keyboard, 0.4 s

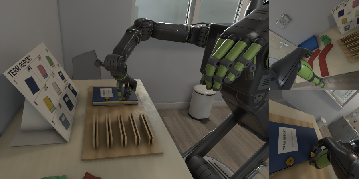R -27 416 799, -1 100 0, 51 1 86, 28, tips 15 25 124, 24 68 125, 6 68 125, -10 40 66, -22 39 59. L 197 125 347, 0 100 0, 92 0 39, 96, tips 15 12 123, 21 -106 124, 4 -106 125, -13 -107 122, -28 -104 102. Base. Camera 466, 3 43 90, 100 -6 0

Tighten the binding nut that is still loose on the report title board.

R> s1 q45 x1
